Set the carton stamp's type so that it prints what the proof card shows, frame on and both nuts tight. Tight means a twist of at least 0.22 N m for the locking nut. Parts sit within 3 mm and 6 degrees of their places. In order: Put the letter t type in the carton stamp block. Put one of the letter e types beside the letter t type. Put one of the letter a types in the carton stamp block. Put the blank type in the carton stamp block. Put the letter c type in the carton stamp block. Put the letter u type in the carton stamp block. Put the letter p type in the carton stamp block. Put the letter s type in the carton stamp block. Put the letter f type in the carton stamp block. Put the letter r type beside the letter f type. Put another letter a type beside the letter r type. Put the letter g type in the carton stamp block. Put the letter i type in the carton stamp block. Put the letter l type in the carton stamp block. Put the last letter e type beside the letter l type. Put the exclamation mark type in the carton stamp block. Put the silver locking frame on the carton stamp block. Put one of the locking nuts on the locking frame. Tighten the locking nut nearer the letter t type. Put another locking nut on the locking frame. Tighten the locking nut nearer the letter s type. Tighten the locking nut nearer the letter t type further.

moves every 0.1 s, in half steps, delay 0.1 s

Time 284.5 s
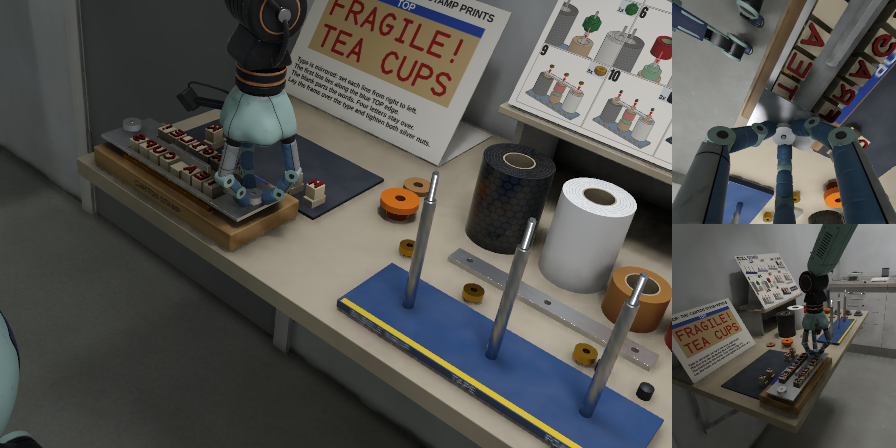C534 R491632459500600499568501573019t500482644i516508645m486509644e443502431

R500500500500538500500
R498500499500530500500t500515492i477489486m517486488
R498500499500514500500t500518491i474488484m519483486
Rt500520489i471488481m521480483
R500500500500502500500
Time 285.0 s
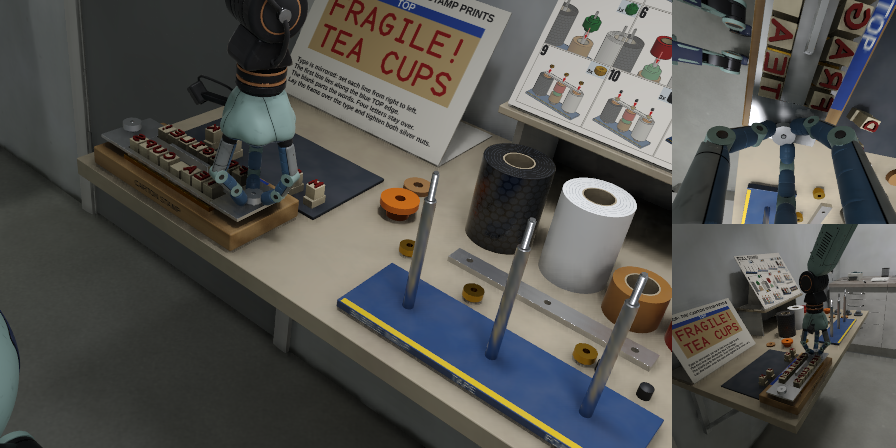C534 R491632459500600499584501555019t500481644i517507645m488511644e443502431

Rm520479483
Ri471489481m519479483
R498500499500508500500
R498500499500524500500
R498500499500538500500i470490481m518478483
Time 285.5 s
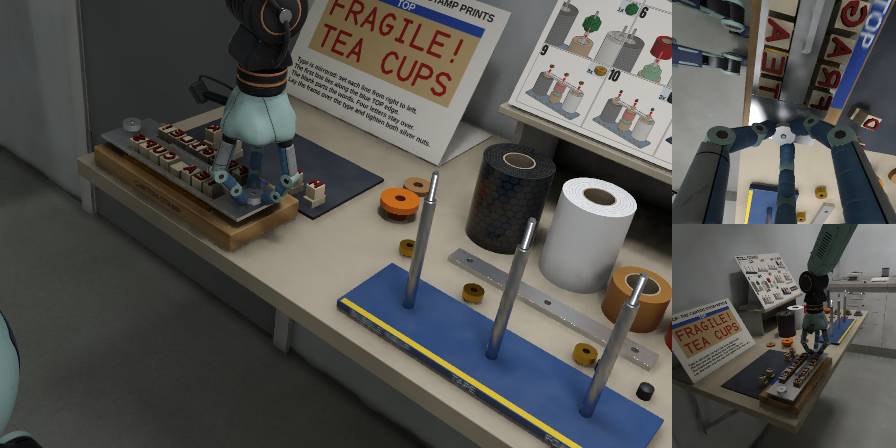C534 R491632459500600499586501551019t500481644i517506645m489511644e443502431

R498500499500540500500
R499500502500532500500i470491481m517475483
R499500502500518500500
hold
Ri470492481m516474483
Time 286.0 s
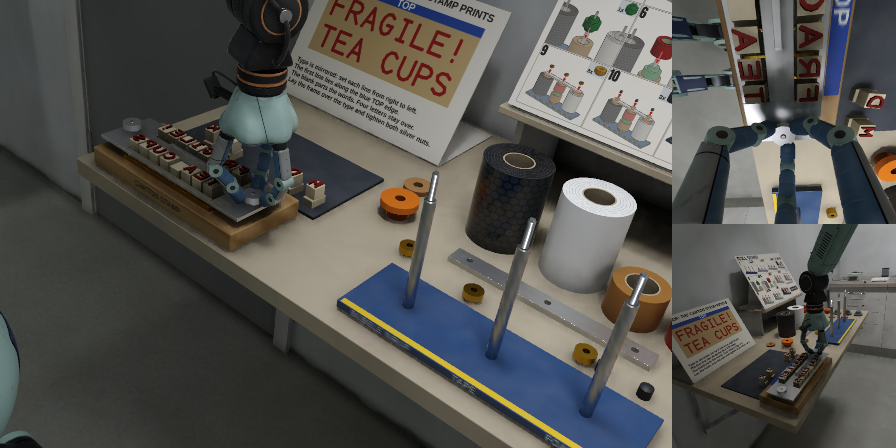C534 R491632459500600499596501528019t500481645i516506645m489512644e443502431

hold
Rt500511495i484495492m510486492
Rt500501500i500499500m501500500
R498498499t500498500i502500500m499501500
Rt500496500i504501500m497502500
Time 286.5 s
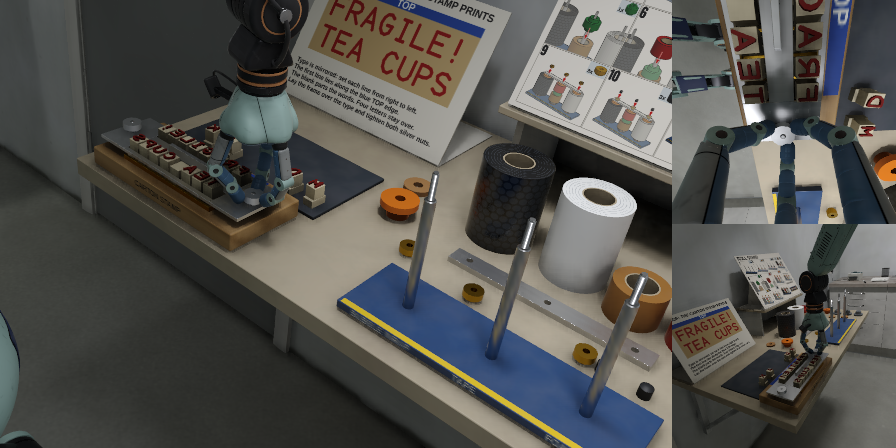C534 R491632459500600499596501528021t500480645i517507645m488513644e443502431

Rt500493500i507504500m492502500
Rt500492501i508506501m488502501
Rt500495501i505506501m488501502
Rt500498501i502504501m493500502
hold
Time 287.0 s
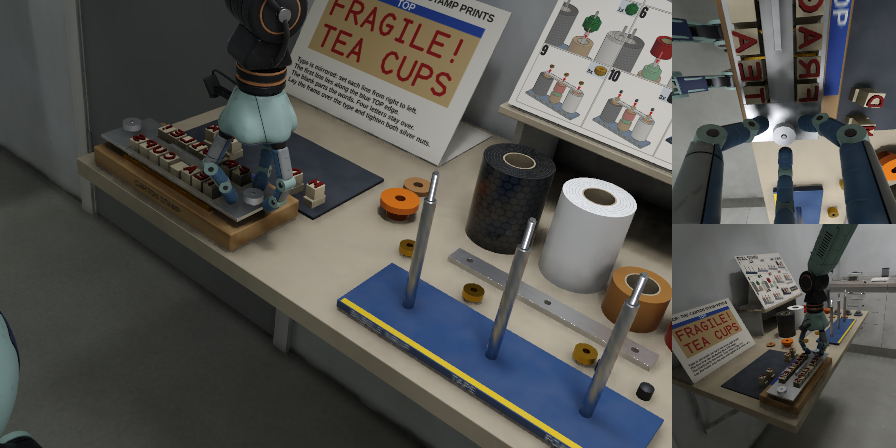C534 R491632459500600499596501528040t500472646i525513646m476515646e443502431

R500498500
R500496500
R500494500t500499500
R500490500
R500486500
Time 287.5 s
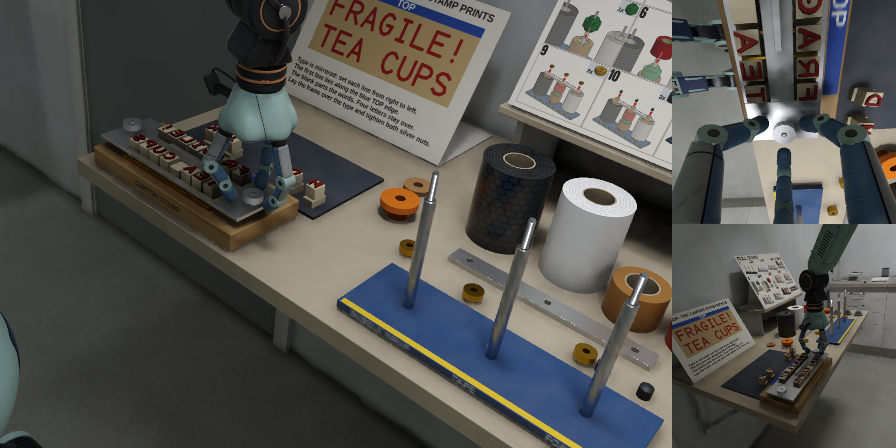C534 R491630459500600499596501528042t500471646i525514646m475515646e443501431

R502476494
R501464484
R500450466500498500500
R503444444500496500500
R503442428
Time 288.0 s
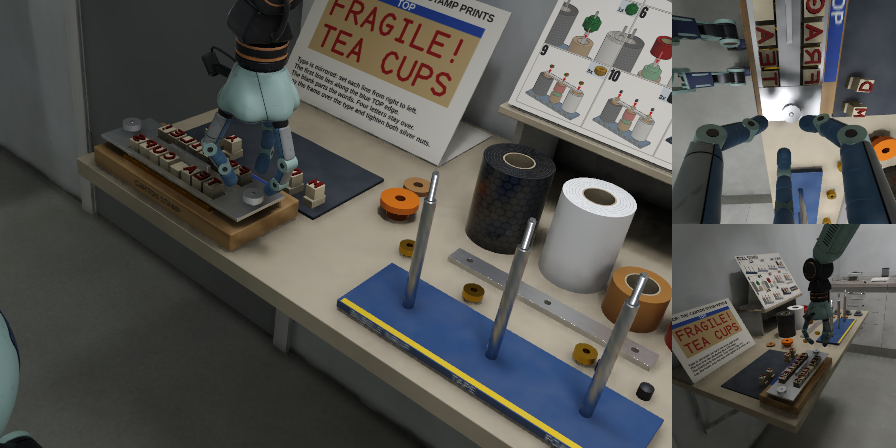C534 R491621453500600500596500529042t500471646i525514646m475515646e437498426

R503440421498496499500
R501442421
R500450425497496501500
R503460436
R503476455
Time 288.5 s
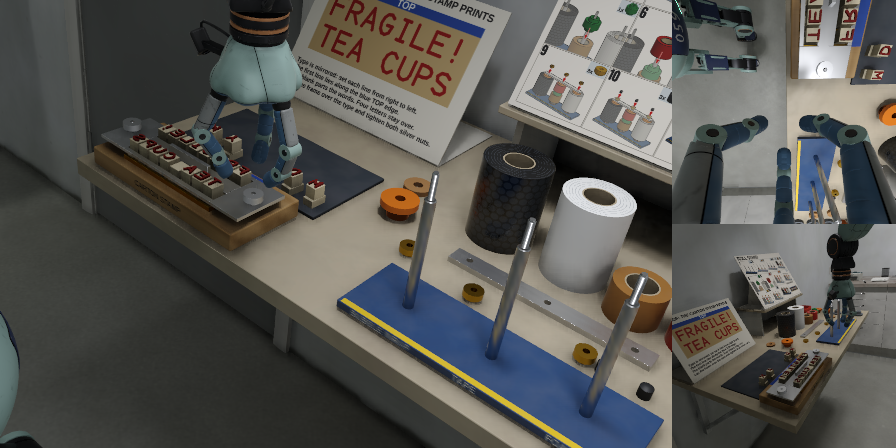C534 R491606433500600500595500532042t500471646i525514646m475515646e424492417

R501488475
R501496490
hold
R500500500500500500500
hold
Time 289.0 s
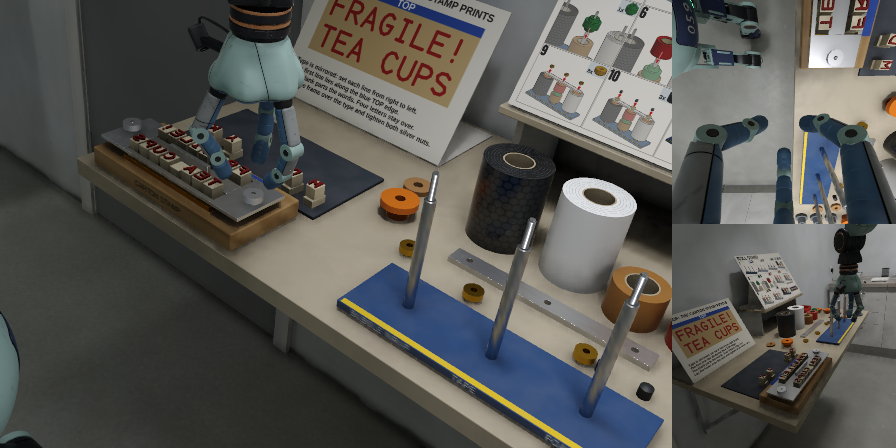C534 R491604428500600499595501532042t500471646i525514646m475515646e421491415

R500500500
hold
hold
hold
hold
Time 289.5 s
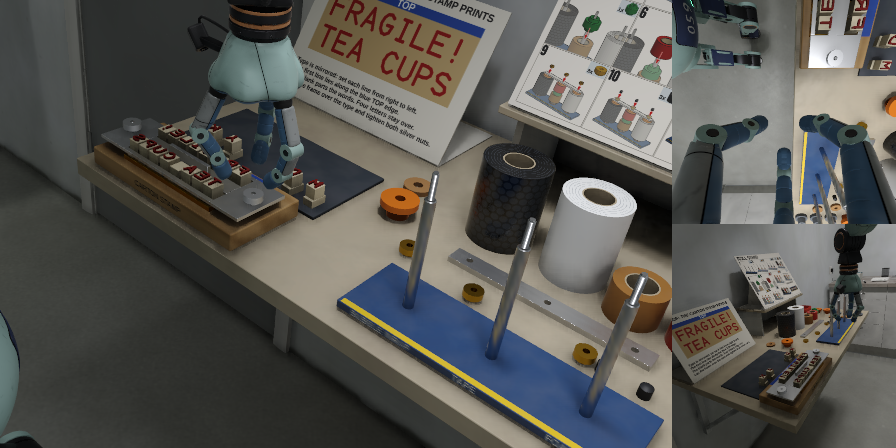C534 R491604428500600499595501532042t500471646i525514646m475515646e421491415

hold
hold
hold
hold
hold
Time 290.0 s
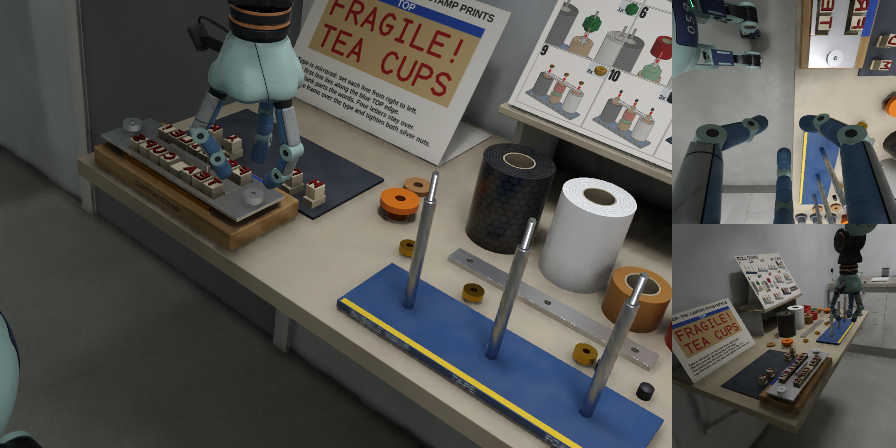C534 R491604428500600499595501532042t500471646i525514646m475515646e421491415

done
